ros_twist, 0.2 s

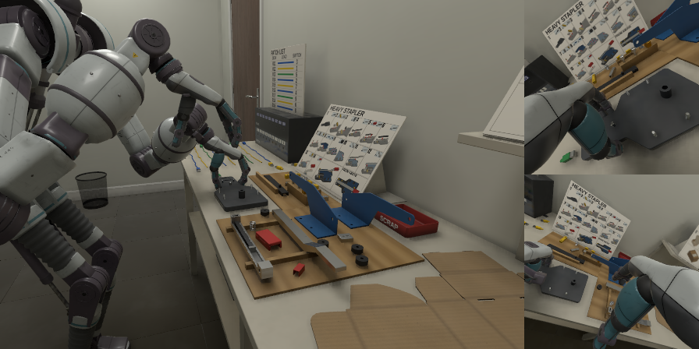R 510 -319 223, 0 0 -100, 100 0 0, 119, tips 21 -13 152, 30 130 154, 6 130 155. L 576 -69 23, 0 0 -100, -97 -23 0, 62, tips 21 -18 153, 30 -99 155, 6 -100 155. Camera 534 -1143 385, 14 95 -30, 99 -14 0

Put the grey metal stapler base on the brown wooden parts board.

right_twist: {linear: {x: 0.000, y: 0.000, z: 0.000}, angular: {x: 0.00, y: 0.00, z: 0.00}}
right_gripper: {position: 0.119}
right_thumb: {thumb_x: 0.000, thumb_y: 0.000, thumb_z: 0.000}
right_index: {index_x: 0.000, index_y: 0.000, index_z: 0.000}
right_middle: {middle_x: 0.000, middle_y: 0.000, middle_z: 0.000}
left_twist: {linear: {x: 0.000, y: 0.000, z: 0.000}, angular: {x: 0.00, y: 0.00, z: 0.00}}
left_gripper: {position: 0.062}
left_thumb: {thumb_x: -0.025, thumb_y: 0.194, thumb_z: 0.045}
left_index: {index_x: 0.001, index_y: -0.128, index_z: 0.022}
left_middle: {middle_x: -0.005, middle_y: -0.079, middle_z: 0.018}
